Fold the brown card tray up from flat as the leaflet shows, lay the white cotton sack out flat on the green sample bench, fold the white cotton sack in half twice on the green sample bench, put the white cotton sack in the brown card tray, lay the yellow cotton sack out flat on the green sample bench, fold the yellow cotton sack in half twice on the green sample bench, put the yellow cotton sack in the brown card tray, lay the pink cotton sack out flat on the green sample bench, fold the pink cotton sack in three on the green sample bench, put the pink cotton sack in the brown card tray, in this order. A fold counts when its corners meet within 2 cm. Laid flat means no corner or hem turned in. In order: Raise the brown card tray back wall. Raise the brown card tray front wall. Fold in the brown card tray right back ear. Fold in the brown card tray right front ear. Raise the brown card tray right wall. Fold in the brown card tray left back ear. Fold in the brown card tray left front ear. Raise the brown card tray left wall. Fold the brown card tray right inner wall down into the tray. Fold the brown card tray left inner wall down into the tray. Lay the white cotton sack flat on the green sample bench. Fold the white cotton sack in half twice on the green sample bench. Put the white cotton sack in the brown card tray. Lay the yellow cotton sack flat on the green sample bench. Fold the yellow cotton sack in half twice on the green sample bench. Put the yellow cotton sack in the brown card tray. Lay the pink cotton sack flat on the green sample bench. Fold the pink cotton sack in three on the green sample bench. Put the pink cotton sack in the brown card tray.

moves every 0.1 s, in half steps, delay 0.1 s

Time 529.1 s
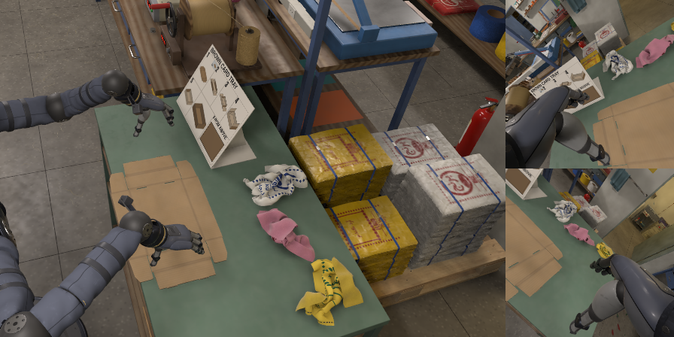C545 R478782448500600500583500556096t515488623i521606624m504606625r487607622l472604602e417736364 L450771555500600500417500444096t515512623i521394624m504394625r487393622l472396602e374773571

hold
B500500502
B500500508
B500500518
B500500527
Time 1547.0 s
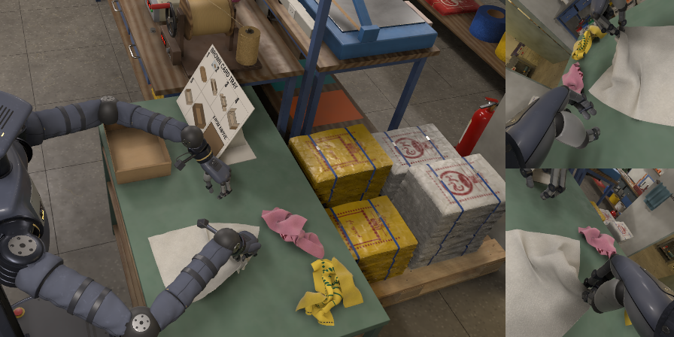C545 R524829482500600499557500582000t514538623i523550626m502547624r490543556l478542551e463789399 L504827542503600505412500548020t515471624i523436625m507436625r490460566l478461560e409784586

R496492500500460500500 L538510503504514498500
R497494499500470500500 L528506502503510496500
R498496501500484500500
L503500501
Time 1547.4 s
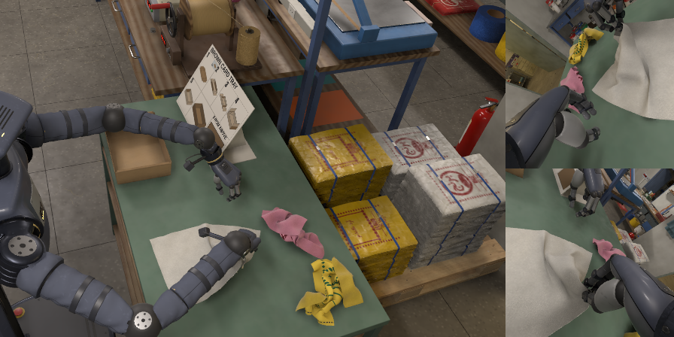C545 R523828482500600500533500594000t514538623i523550626m502547624r490543556l478542551e463789401 L512829543505600507417500556020t515471624i523436625m507436625r490460566l478461560e415784578

L498498501500500500500
R499500498500500500500
L500500500
L500500500
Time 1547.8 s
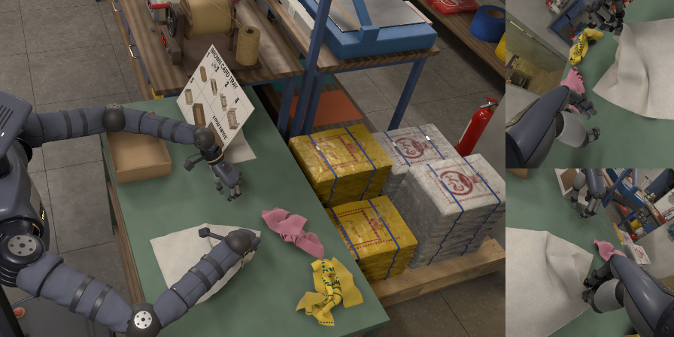C545 R523828482500600500532500595000t514538623i523550626m502547624r490543556l478542551e464789402 L511829543505600507417500556020t515471624i523436625m507436625r490460566l478461560e415784578

R504502498500510500500 L496498500
R510504497502522499500 L493498499498500501500
R515506495503534496500 L488496499
R521508494503542496500 L486496498496500502500
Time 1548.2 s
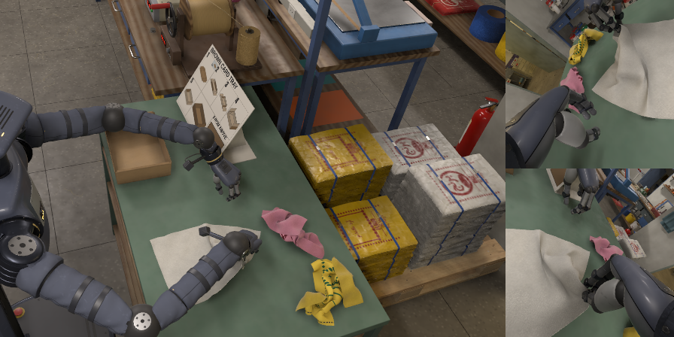C545 R524828481500600500540500592000t514538623i523550626m502547624r490543556l478542551e463789401 L511829543504600506417500556020t515471624i523436625m507436625r490460566l478461560e414785578

R523508493503546496500 L484496499496500502500
R523506493503548496500 L484496499497500504500
R523508493503548496500 L484496499497500504500
R523508493503546496500e502498504 L483496497496500502500
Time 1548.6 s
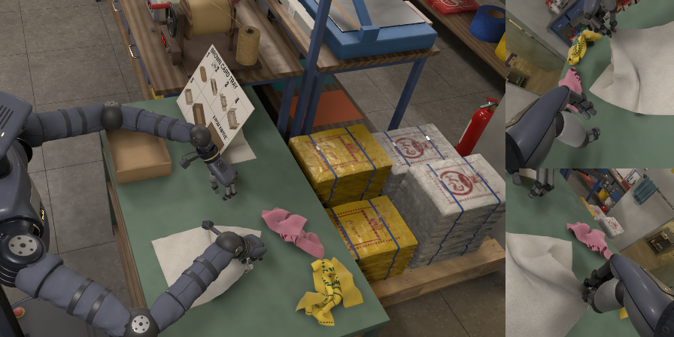C545 R530830479503600502571496570000t514538623i523550626m502547624r490543556l478542551e462790399 L507828542503600504417500556020t515471624i523436625m507436625r490460566l478461560e412785581

R523508493503546496500 L483496497496500502500
R521506494503548496500 L484496499495500503500
R521508494503548496500 L484496499
R520510494503546496500 L486496498497500504500
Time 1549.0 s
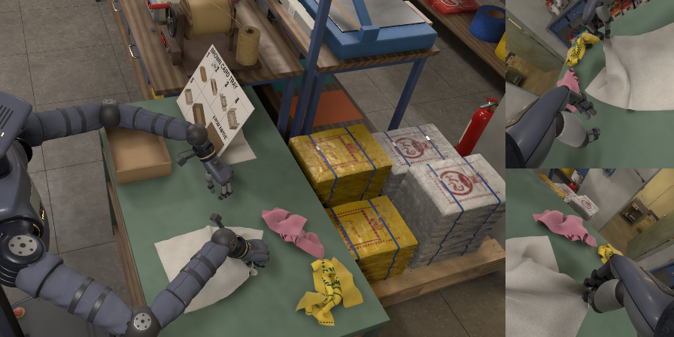C545 R535832478506600502591493541000t514538623i523550626m502547624r490543556l478542551e463790400 L503827542501600501417500556020t515471624i523436625m507436625r490460566l478461560e410785583

R507514496501538497500 L488498499
R491518500499528498500 L493498499498500501500
R477522503499518498500
R469524505500514500500
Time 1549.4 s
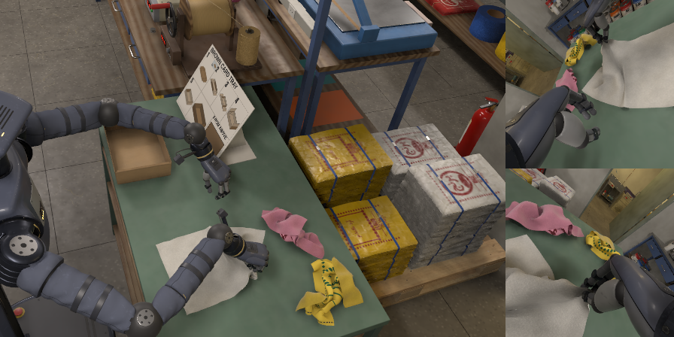C545 R535835477508600501598491516000t514538623i523550626m502547624r490543556l478542551e463793404 L501827542500600500417500556020t515471624i523436625m507436625r490460566l478461560e409785585

R464524505499508503500
R462522506499504507500
R464520505498502510500e499500498
R463518507498500510500
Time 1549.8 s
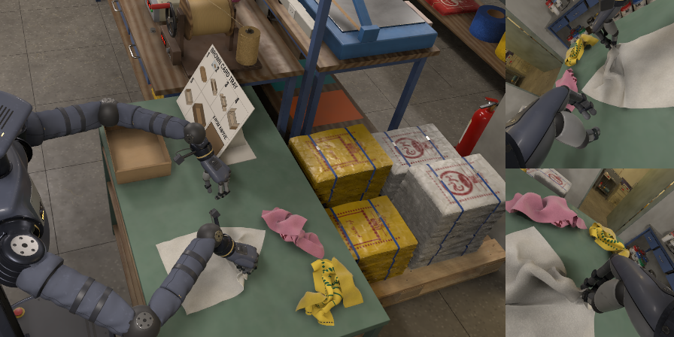C545 R528840478506600501599494511000t514538623i523550626m502547624r490543556l478542551e462796404 L501827541500600500417500556020t515471624i523436625m507436625r490460566l478461560e409785585

R462516506497498508500
R462518504499496507500
R462520504500494504500
R463518503501490502500
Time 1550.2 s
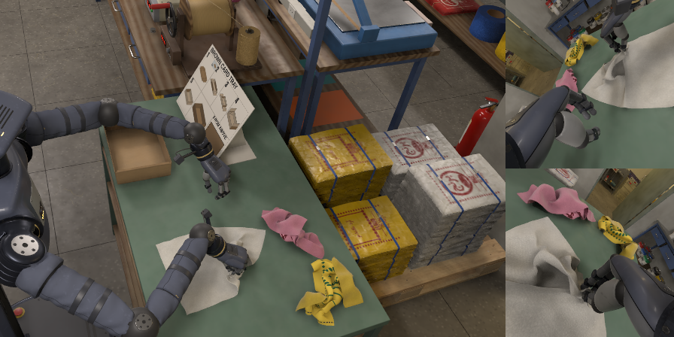C545 R519844479500600500599500513000t514538623i523550626m502547624r490543556l478542551e461797403 L501827542500600500417500556020t515471624i523436625m507436625r490460566l478461560e409785585

R463518503500488500500
R465518502500488500500
R472514503500492500500
R481510503501494502500
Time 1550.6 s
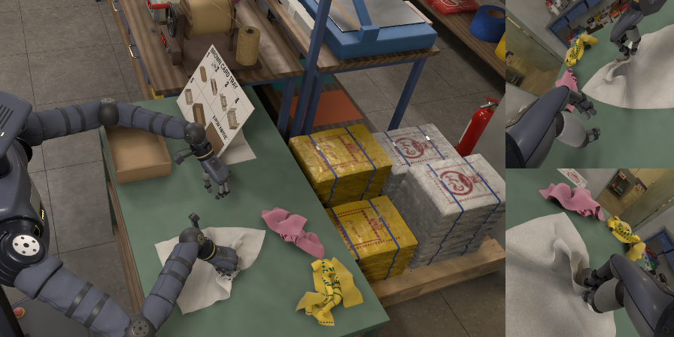C545 R512848480500600500598500521000t514538623i523550626m502547624r490543556l478542551e459799399 L501827541500600500417500556020t515471624i523436625m507436625r490460566l478461560e409785585

R492506502
hold
hold
hold
Rt503517493i498491496m503494496r500500501l500500501 Lt500509500i500491500m500490500
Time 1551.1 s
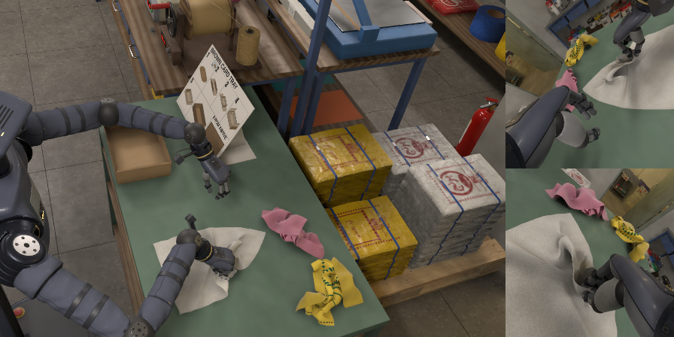C545 R510849481500600500597500522000t514538623i523550626m502547624r490543556l478542551e459800398 L501827541500600500417500556020t515471624i523436625m507436625r490460566l478461560e409785585

Rt502502498i501505500m503507499r500499502l501498502 Lt500514500i500486500m500486500
Rt501484501i501519501m503524501r500498505l500499504 Lm500488500
R500498500499500498500t500477502i501526500m501523501r500498508l500498505
Rt499477502i500522499m501524501l500499504
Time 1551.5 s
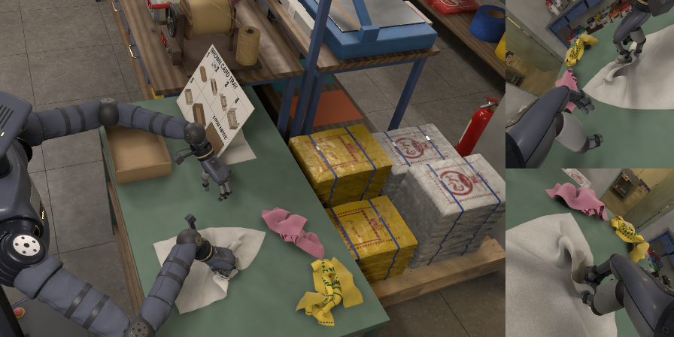C545 R510849481500600500597500522016t516531624i524561626m506562625r490541560l478540554e459800398 L501827541500600500417500556046t515484624i524423625m507423625r490460566l478461560e409785585

Rt500488500m501512500r500499505l500500502
Rt500496500m500505500r500500502l501500502
Ri500501500
Rl500500502
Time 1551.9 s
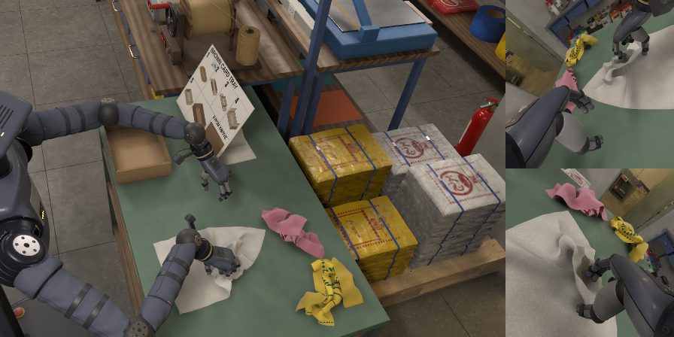C545 R510849480500600500597500522049t515515625i524578625m506578625r490540566l479539558e459800398 L501827541500600500417500556048t515485624i524422625m507422625r490460566l478461560e409785585

hold
Rl500500501
hold
R500498500
R500496500
R498484501 L490498494500494500500
R498464501 L471494483500484500500e484492522
